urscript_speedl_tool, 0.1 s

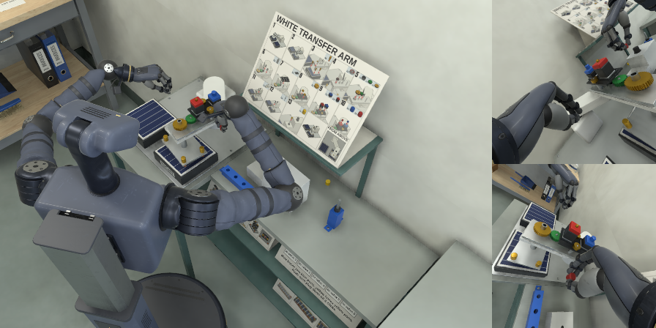R -99 1105 1051, -2 100 6, -36 -6 93, 9, tips 16 34 124, 24 58 125, 7 59 125, -10 42 56, -22 42 51. L -313 1114 1248, 51 86 9, -84 52 -13, 0, tips 11 -40 124, 23 -48 125, 6 -51 125, -10 -41 61, -22 -40 55. Base. Camera 2101, -1 78 62, 100 2 0

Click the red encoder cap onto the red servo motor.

speedl(in_tool([0.082, 0.198, -0.106, 0.00, 0.00, 0.00]), a=5) # right
rq_move(255) # right
set_thumb([0.000, 0.000, 0.000]) # right
set_index([0.000, 0.000, 0.000]) # right
set_middle([0.000, 0.000, 0.000]) # right
set_ring([0.000, 0.000, 0.000]) # right
set_little([0.000, 0.000, 0.000]) # right
speedl(in_tool([0.000, 0.000, 0.000, 0.00, 0.00, 0.00]), a=5) # left
rq_move(255) # left
set_thumb([0.000, 0.000, 0.000]) # left
set_index([0.000, 0.000, 0.000]) # left
set_middle([0.000, 0.000, 0.000]) # left
set_ring([0.000, 0.000, 0.000]) # left
set_little([0.000, 0.000, 0.000]) # left
set_base([0.000, 0.000, 0.00])
